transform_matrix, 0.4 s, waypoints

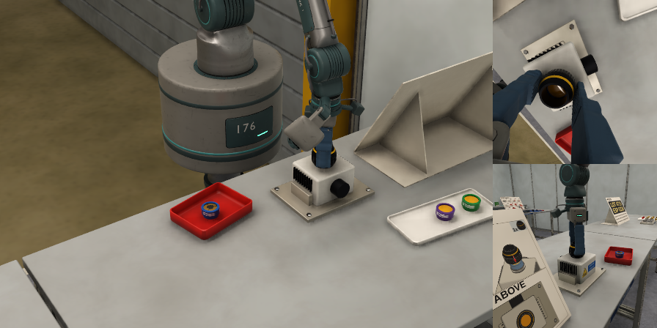R 505 -6 109, 0 1 -100, 78 -62 0, 55. Base. Camera 1738 -910 1082, -73 42 -54, 50 86 -1
matrix: 0.624 0.781 0.001 0.505 0.781 -0.624 0.005 -0.006 0.005 -0.002 -1.000 0.109; gripper: 0.055
base: 0.000 0.000 0.000

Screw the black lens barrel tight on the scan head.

matrix: 0.818 0.575 -0.005 0.498 0.575 -0.818 -0.001 -0.013 -0.005 -0.002 -1.000 0.108; gripper: 0.045
